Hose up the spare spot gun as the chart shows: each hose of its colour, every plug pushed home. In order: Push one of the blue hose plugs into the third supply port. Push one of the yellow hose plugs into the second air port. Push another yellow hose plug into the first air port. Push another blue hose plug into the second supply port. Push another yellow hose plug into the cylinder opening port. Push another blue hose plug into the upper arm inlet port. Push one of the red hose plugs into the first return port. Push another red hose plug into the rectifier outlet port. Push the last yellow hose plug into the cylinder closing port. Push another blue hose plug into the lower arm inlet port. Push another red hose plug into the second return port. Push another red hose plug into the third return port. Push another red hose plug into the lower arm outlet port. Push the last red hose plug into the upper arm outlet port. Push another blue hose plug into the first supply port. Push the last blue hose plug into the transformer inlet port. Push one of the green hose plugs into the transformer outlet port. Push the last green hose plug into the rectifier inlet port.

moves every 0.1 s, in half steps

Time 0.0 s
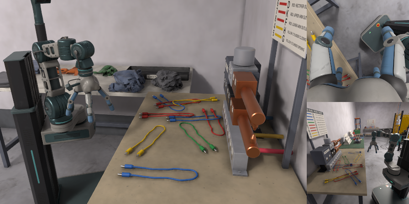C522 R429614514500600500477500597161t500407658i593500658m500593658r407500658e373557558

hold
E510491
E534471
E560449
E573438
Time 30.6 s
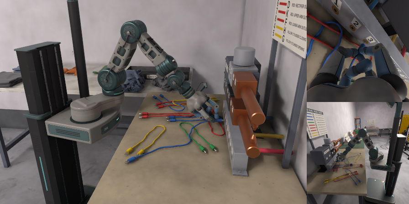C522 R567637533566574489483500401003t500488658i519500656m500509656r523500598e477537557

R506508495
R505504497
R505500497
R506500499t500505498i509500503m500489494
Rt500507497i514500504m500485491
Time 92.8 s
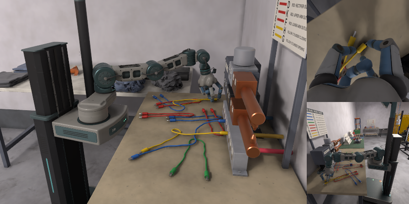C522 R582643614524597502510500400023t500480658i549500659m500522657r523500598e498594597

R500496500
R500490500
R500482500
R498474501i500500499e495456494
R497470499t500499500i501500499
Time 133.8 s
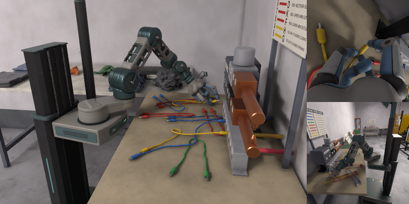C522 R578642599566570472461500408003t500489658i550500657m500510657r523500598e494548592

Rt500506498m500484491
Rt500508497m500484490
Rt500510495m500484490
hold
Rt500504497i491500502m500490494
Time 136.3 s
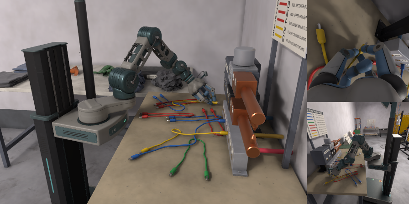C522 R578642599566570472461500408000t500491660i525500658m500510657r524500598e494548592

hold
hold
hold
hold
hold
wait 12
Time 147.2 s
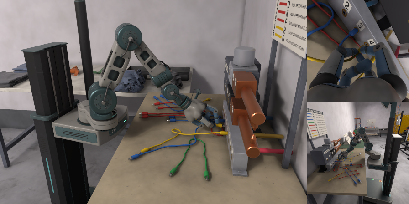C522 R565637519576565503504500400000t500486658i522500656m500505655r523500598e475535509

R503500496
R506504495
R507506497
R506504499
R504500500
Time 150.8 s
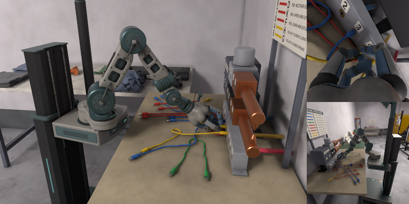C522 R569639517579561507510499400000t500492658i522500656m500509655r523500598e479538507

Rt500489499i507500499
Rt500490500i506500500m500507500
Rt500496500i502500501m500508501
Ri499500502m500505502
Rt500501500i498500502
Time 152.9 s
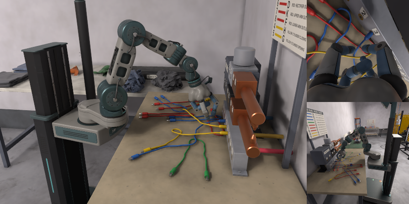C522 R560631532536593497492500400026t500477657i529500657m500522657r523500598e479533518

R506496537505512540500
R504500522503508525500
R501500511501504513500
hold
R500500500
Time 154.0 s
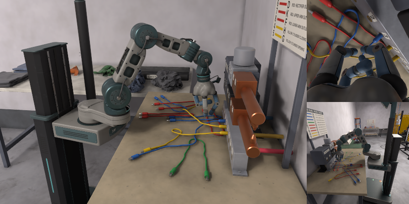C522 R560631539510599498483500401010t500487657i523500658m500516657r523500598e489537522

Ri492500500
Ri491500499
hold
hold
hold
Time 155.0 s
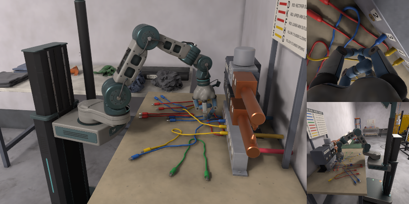C522 R560636539510599498483500401005t500488657i513500658m500512658r523500598e491538523

R500534500
R494530501501500502500
R487524500
R480518500502500504500
R473510499503498505500e493502490
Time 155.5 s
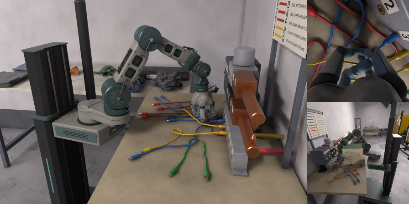C522 R557643539508600499483500401005t500488657i513500658m500512658r523500598e493539523

R467506500502500508500e488500488
R462502498502500508500
R460500499502500508500
R458500500502500508500
R458500500501500506500
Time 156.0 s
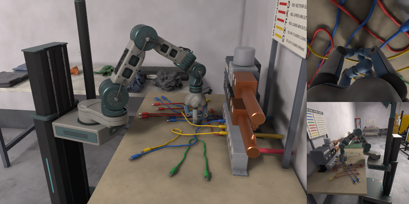C522 R546644539501600500483500401005t500488657i513500658m500512658r523500598e489538521

R457500498500500504500
R457500498
R457500498
R457500498
R459500497
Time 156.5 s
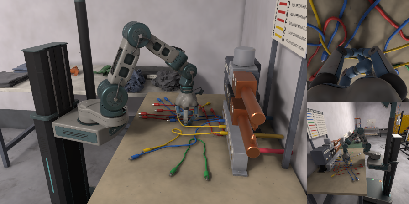C522 R536644539501600500484500401005t500488657i513500658m500512658r523500598e482535519

R469500499
R476500500
R485502500
hold
hold
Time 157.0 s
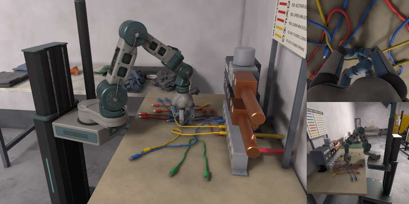C522 R532644538500600500484500401005t500488657i513500658m500512658r523500598e479534518

hold
hold
hold
hold
hold
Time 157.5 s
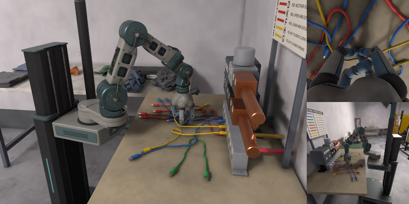C522 R532644538500600500484500401005t500488657i513500658m500512658r523500598e479534518

hold
hold
R498488501
R496474502501500502500
R494458507501490502500
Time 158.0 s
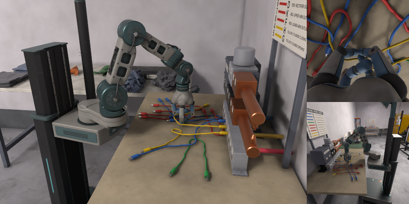C522 R532640539500600500485500401005t500488657i513500658m500512658r523500598e477533517

R492446515500476500500
R487440533500454500500
R480440547500434500500
R478452557500420500500
R477464559501412502500
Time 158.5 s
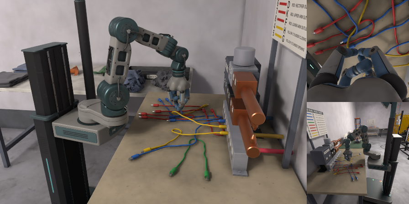C522 R527626549500600500539500408005t500488657i513500658m500512658r523500598e470530517

R476478562501410502500
R475490560500410500500
R475496560500408500500
R473498561501408502500
R474500563501408502500
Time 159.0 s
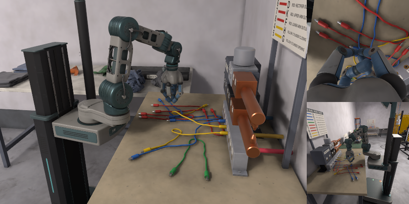C522 R520624566499600500595501468005t500488657i513500658m500512658r523500598e470530522

R476500562502408499500
R475500560502408499500
R473500561503408501500
R473502561503408501500
R475504560503410501500
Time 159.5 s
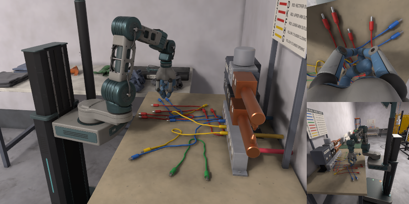C522 R514624581499600501590501543005t500488657i513500658m500512658r523500598e472530529

R475508560503410501500
R475514560503410501500
R479524554503420501500
R481532544501434502500
R487538528501456502500
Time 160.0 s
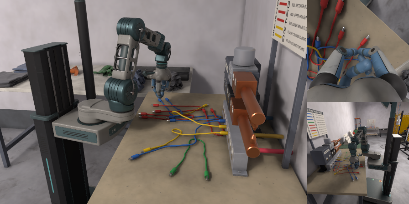C522 R508629595496600501536500593005t500488657i513500658m500512658r523500598e476532540

R493540514503476501500e511514519
R498534505e507512510
R498522501e505512506
R499512503500500500500e502504504
hold
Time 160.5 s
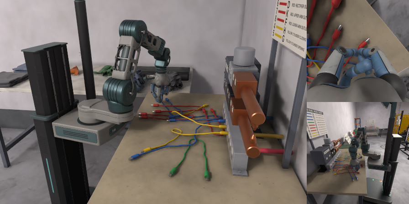C522 R507636598496600501525500597005t500488657i513500658m500512658r523500598e477535543

hold
hold
hold
Rt500494500i508500500m500506500
hold
hold
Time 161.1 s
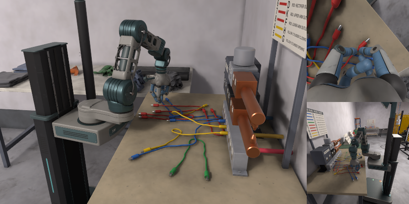C522 R507637597496600501526500597015t500483657i519500658m500517658r523500598e477535543

Ri508500499m500502500
Ri508500499
Ri507500499
Ri508500499
Ri510500500
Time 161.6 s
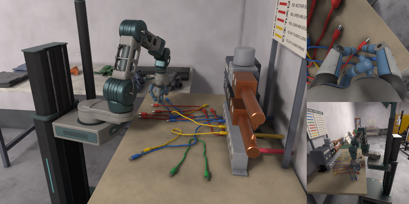C522 R507637597496600501526500597017t500482657i528500657m500518658r523500598e477535543

Ri511500500
Ri512500501
Ri511500500
Ri508500500
hold
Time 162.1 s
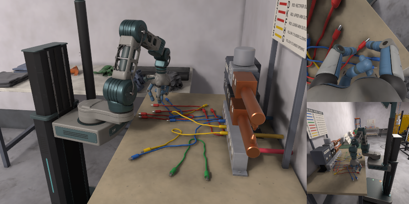C522 R507637597496600501526500597017t500482657i544500657m500518658r523500598e477535543

R500502500
R497506499
R494514501499498498500
R490520502
R492522502499498498500
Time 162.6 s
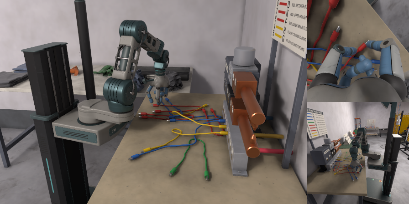C522 R505640598497600501525500597017t500482657i545500657m500518658r523500598e477535544

R496520500
R496514502
R498510501
hold
Ri499500500
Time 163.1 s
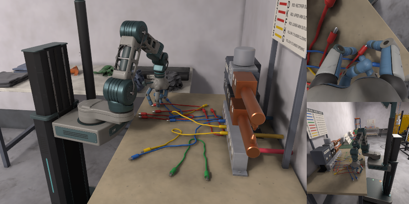C522 R505643598497600501524500597017t500482657i546500657m500518658r523500598e478536546

Ri498500501
hold
Ri497500501
hold
Ri497500499
Rt500508500m500488496
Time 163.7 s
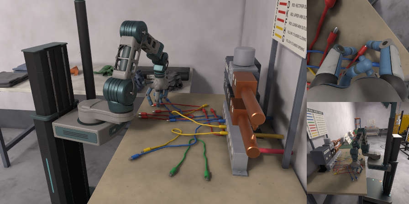C522 R505643598497600501524500597017t500482657i545500658m500518658r523500598e478536546

Ri498500498
Ri500500498m500488496
Rt500508499i502500498m500488496
Rt500512497i503500499m500487495
Rt500516494i503500500
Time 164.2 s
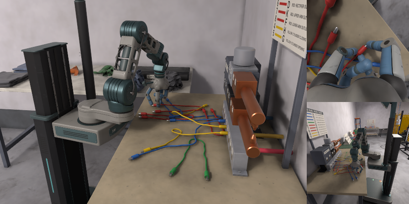C522 R505643598497600501524500597006t500487660i546500656m500512658r523500598e478536546

Rt500518491i502500502
Rt500518489i497500503
Rt500516489i493500503
hold
Rt500498499i498500499
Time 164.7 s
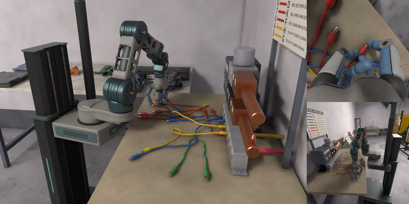C522 R505642598497600501524500597004t500492658i547500659m500514659r523500598e478536546

Rt500497499i499500497
Rt500497499i502500497
Rt500501498i501500497
Rt500507498i498500498
Rt500512497i495500499
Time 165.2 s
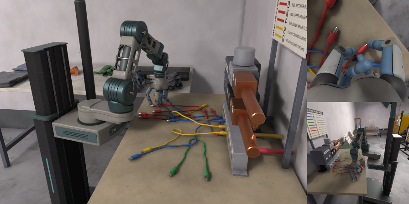C522 R505643598497600501524500597005t500485658i547500656m500509657r523500598e478536546

hold
Rt500504499i498500502
R500496500t500506497i496500503
R501488502t500508496i493500503
R501476502t500511494i493500502
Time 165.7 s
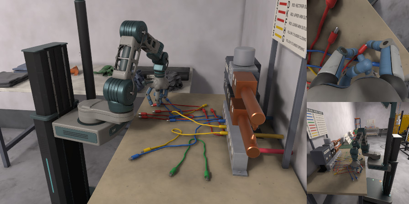C522 R505642598497600501524500597004t500488659i545500658m500511658r523500598e478536545

R503468505500502500500t500513492i494500501
R510468517500508500500t500515491i496500499
R517472532500516500500t500516490i500500497
R525476544500524500500
R531482552500528500500
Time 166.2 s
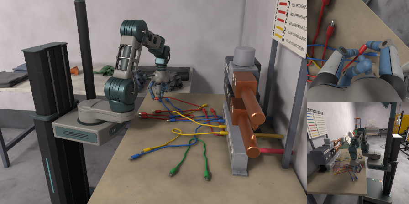C522 R508634604497600501534500594004t500490657i544500658m500512658r523500598e479535547

R535486556500530500500t500501500i502500499
R538490557500530500500t500501501i503500500
R541492556499532498500
R545496554501532497500t500504499i501500500
R547500553502532499500t500508497i499500500
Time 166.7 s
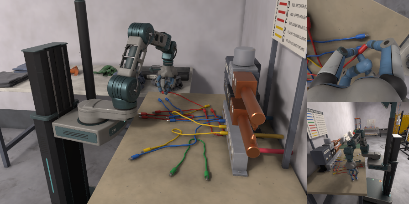C522 R519631619497600502560500580004t500487659i547500657m500510658r523500598e486540560

R548502551502532499500t500510495m500489495
R547506549500530500500
R546510547502528499500
R545516541501528497500
R545520534501526497500
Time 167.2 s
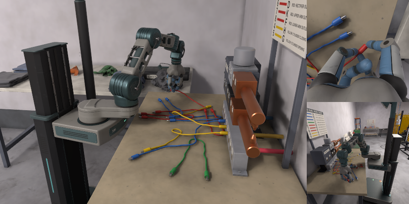C522 R532633632498600502580500560004t500488659i546500657m500510658r523500598e494548573

R538526529502522499500
R531528523502516499500
R519528513499510498500e512526516
R510526507499506498500
R504520503
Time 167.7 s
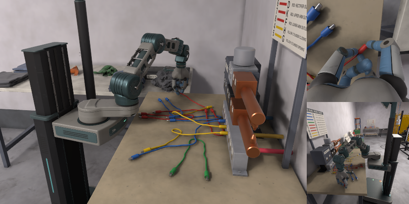C522 R538641637498600502587500549004t500488659i546500657m500510658r523500598e499555579

R503512501
R500504500502500499500
R499500498
hold
hold
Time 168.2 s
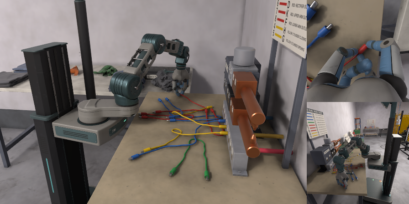C522 R539642637499600503587499549004t500488659i546500657m500510658r523500598e499555579

hold
Rt500494500m500501499
Rt500489498m500508500
hold
Rt500490499m500508500
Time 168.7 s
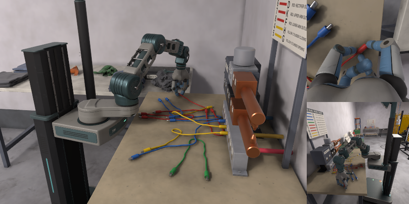C522 R539642637499600503587499549017t500479658i546500657m500515658r523500598e499555579

Rt500498501i499500501m500503500
Rt500502502m500500501
Rm500499501
Ri498500501
Rm500499500
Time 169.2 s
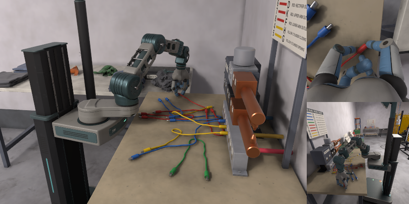C522 R539642637499600503587499549020t500479660i545500658m500517659r523500598e499555579

Ri498500500
Ri499500499
Ri499500498
Ri499500497
hold
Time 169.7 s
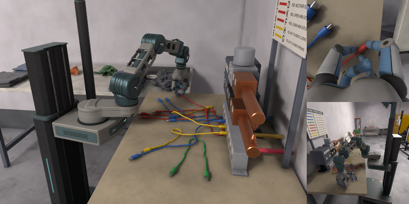C522 R539642637499600503587499549019t500479660i545500657m500517658r523500598e499555579

Ri500500498
Ri501500500
Ri502500502
Ri500500503
R500494500i497500503
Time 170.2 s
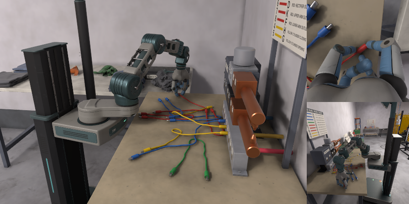C522 R539642637499600503587499549019t500479660i546500657m500517658r523500598e499555579

R500484500i496500503
R498464496i497500502
R493444490500502500500t500501499i501500500
R481434478500506500500t500502499i502500499
R464436461498510501500i503500498m500501499
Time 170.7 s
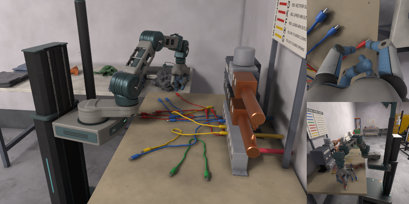C522 R537631635499600504588499547018t500480659i543500659m500517658r523500598e496550575

R448454445498514501500t500502499
R437478432499518503500
R437504432499520503500
R446526441498516501500
R462542460498512501500
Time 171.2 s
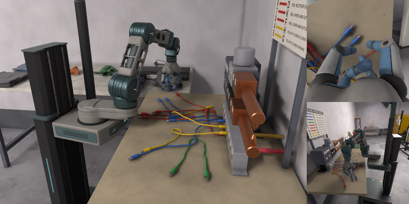C522 R523627620499600503594500534017t500482658i545500658m500518657r523500598e486539560

R479546479
R492540493501502502500
R498528496
R501516497
hold
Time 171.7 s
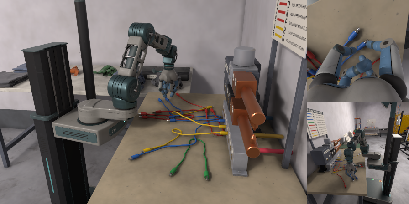C522 R519637616499600503595500531017t500482658i545500658m500518657r523500598e486540559

hold
hold
R498504501
R498510501
R500516500
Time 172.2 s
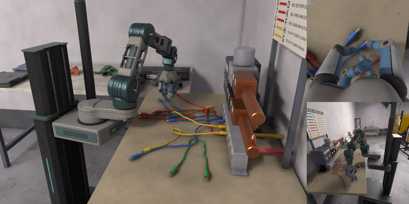C522 R519638616499600503595500531017t500482658i545500658m500518657r523500598e486540560

R499520498
R499520498
R500516500
R500510500
R500508500
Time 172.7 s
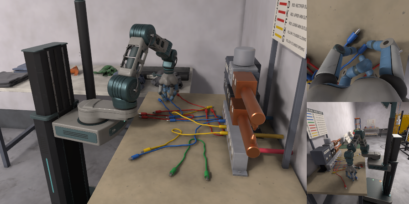C522 R519642616499600503595500531017t500482658i546500657m500518657r523500598e487541561

Ri499500500
Ri498500500
hold
hold
Rt500509500i498500501m500489497
hold
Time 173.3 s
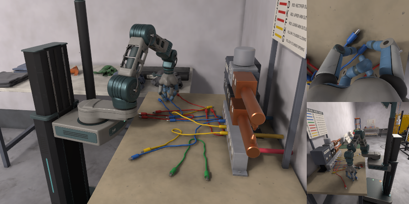C522 R519642616499600504595500531015t500483658i545500657m500516657r523500598e487541561

Ri497500501m500489497
Rt500505498m500490496
Rt500507497m500487495
Rt500510495i498500499m500486493
Rt500512493m500485492
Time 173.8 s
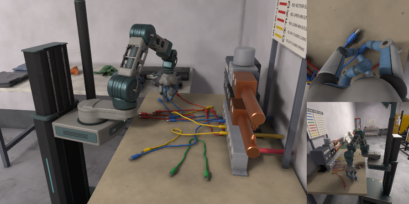C522 R519642616499600504595500531004t500487659i545500658m500510657r523500598e487541561

Rt500515491i498500498m500484490
Rt500517489
hold
hold
hold
R501502497508498503500
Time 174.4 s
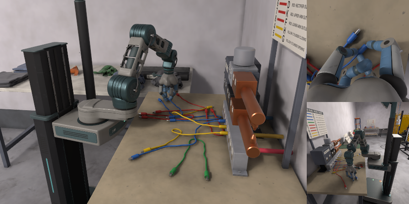C522 R519643616498600504595500531003t500488658i545500657m500509656r523500598e487541561

R502502495520498506500
R503500492539500513500t500504499i500500501m500492496
R502498490552500518500t500507498i500500502m500487493
R503498488560500520500t500509497m500486492
R502500490563500521500t500512496i500500501m500484491e541528426
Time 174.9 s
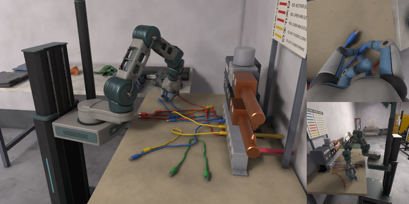C522 R519643615486589543595500532004t500488659i545500658m500510657r523500598e492541546

R501498493550502518500t500514494m500484490
R502498495534500511500t500516492i500500499
R502498499518500505500
hold
hold
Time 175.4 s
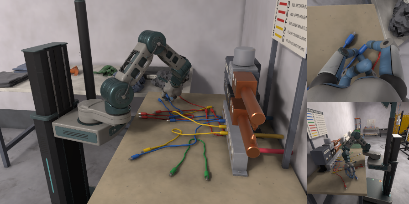C522 R520642615481577561595500531003t500489659i545500657m500511657r523500598e497546538

hold
hold
Rt500502497i490500501m500488494
Rt500503495i492500502m500484491
Rt500503494m500484490
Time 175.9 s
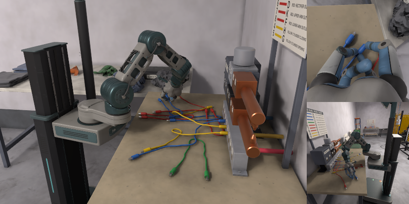C522 R520642615480577561595500531004t500486658i539500659m500509656r523500598e497546538

Rt500508493i493500502m500484490
Rt500512493i492500502m500484490
Rt500518493i492500501m500484490
Rt500515497i490500499
hold
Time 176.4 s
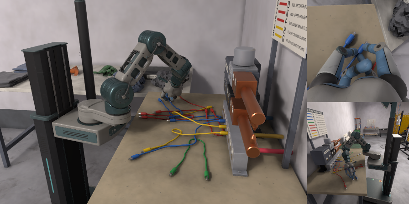C522 R520642615480577561595500531003t500488659i531500661m500510656r523500598e497546538

hold
hold
Rt500502497m500491495
Rt500503496m500485491
Rt500505494m500484490
